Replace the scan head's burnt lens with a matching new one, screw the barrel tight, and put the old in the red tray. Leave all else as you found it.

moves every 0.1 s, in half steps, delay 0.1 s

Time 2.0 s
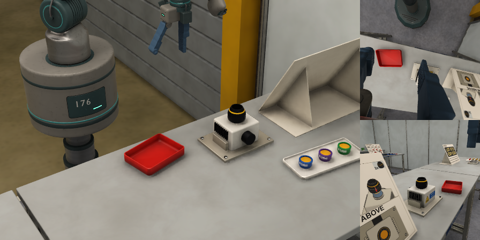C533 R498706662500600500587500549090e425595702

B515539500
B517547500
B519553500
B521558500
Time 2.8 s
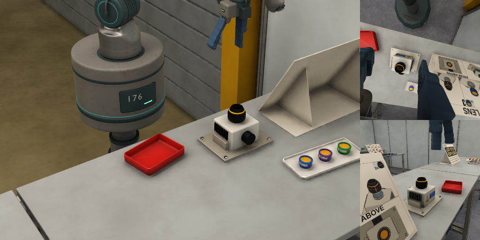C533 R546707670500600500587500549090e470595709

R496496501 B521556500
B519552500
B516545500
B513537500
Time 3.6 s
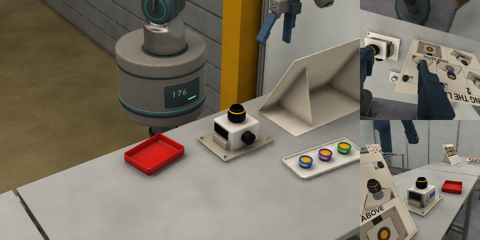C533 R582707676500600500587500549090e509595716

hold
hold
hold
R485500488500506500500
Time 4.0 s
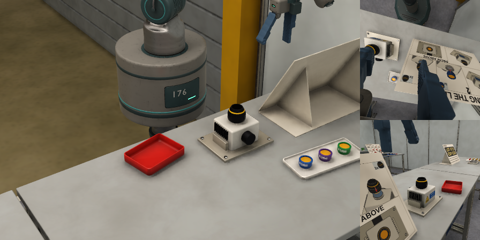C533 R582707676500600500587500549090e510595716

R469502472500514500500
R453506455499522498500
R443508444500528500500
R439508439500532500500
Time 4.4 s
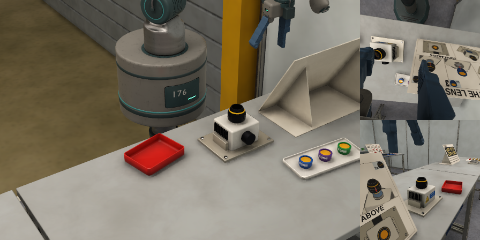C533 R575708669500600500593500538090e508595715

R441510438498534501500
R446512440498534501500
R450514441498534501500
R455516442499536503500
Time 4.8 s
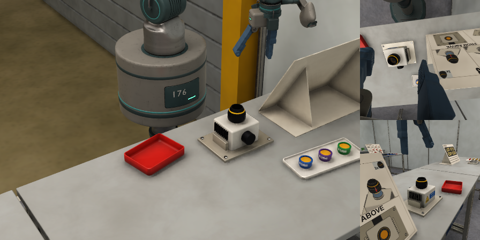C533 R563711655501600501599499513090e505595710

R457516443499536503500
R460516446498534501500
R463516449498534501500
R467516452498534501500
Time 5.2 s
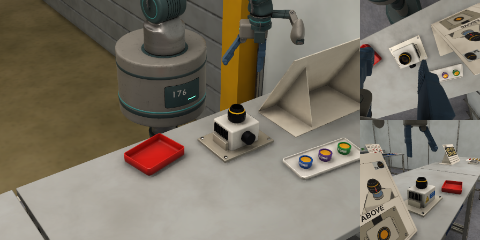C533 R555715643500600501599500486090e505596704

R471518453498534501500
R474518454498534501500
R477518457498534501500
R484514465498528501500
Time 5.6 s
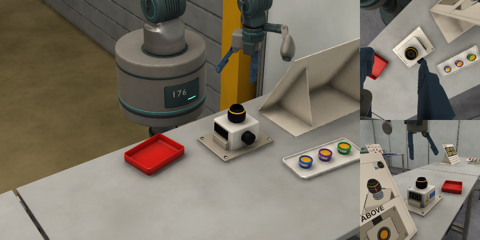C533 R549719632500600501592500460090e506599697

R490510476498518501500
R495504491498508501500
R497500499
hold
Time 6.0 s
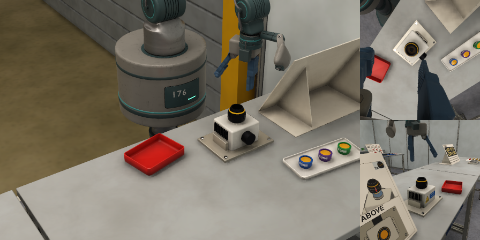C533 R547722627500600500586500450090e506600693

hold
hold
hold
R499496504
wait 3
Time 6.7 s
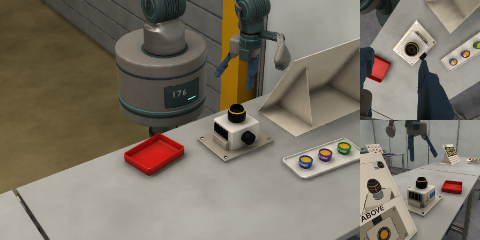C533 R547721628500600500587500450090e506600693

R498500501500508500500
R496500499500518500500
R494502496500526500500
R492504496500532500500
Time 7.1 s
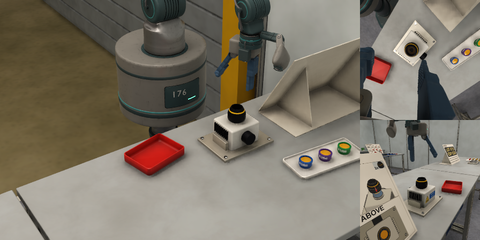C533 R547722627500600500583500444090e506600693

R492506496500534500500
R490504497500534500500
R490504497500534500500
R490504497500534500500
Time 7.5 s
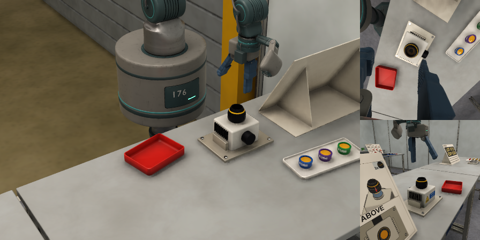C533 R545723626500600500566500425090e506601691

R490504497498534501500
R489504498498536501500
R487504498500536500500
R487506498500534500500
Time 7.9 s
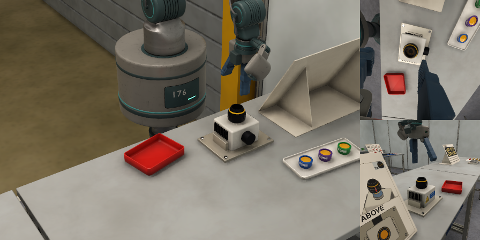C533 R543725625500600500544500410090e506601690

R487506498500534500500
R487504498500534500500
R489504498500534500500
R487506500500534500500
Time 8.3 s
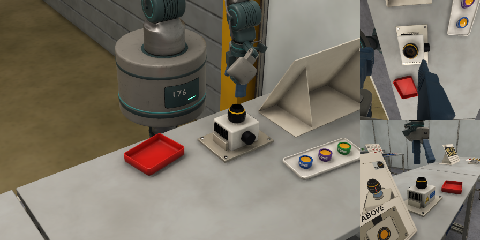C533 R541726624500600500518500402090e505602689

R487506500500534500500
R486506503498534501500
R487506505498534501500
R487506505500534500500
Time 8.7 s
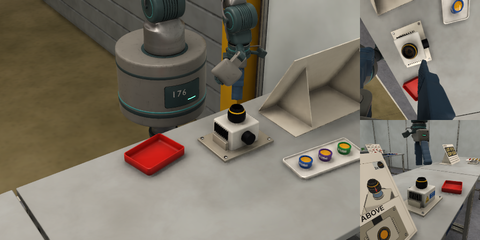C533 R538728624500600500492500400090e504602689

R489506504500534500500
R489506506500536500500
R487504506500536500500
R487504506500534500500
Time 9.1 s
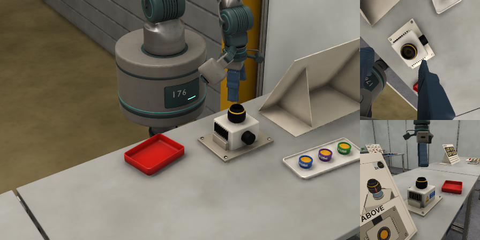C533 R536730625500600500465500406090e504602688

R488504508501534502500
R488504508501534502500
R491504510500534500500
R491504510500532500500
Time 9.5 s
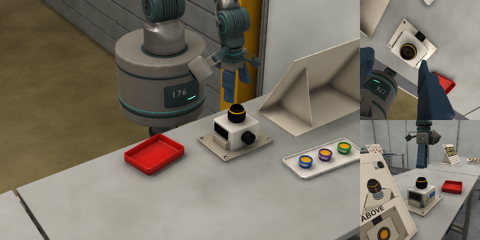C533 R533731626500600500439500421090e503601688

R491504510500526500500
R494502506500520500500
R498498505500510500500
R499498503
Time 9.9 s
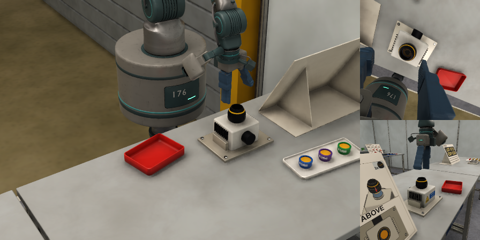C533 R531733627500600500426500433090e502601689

hold
hold
R501506504500502500500
R504514507500506500495
R507524508500508500500
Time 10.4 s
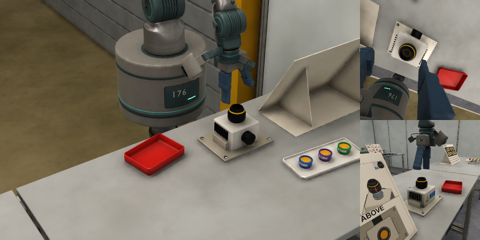C533 R532733627500600500425500434090e503602688

R509534508500508500490
R507538508500506500500
R504538507498504501495
R504536505
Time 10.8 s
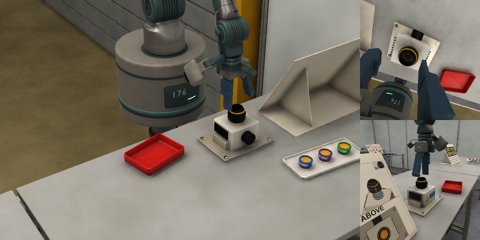C533 R533741629500600500421500438080e506604684

R504536505499500498497
R501530504
R499520503
R501508502
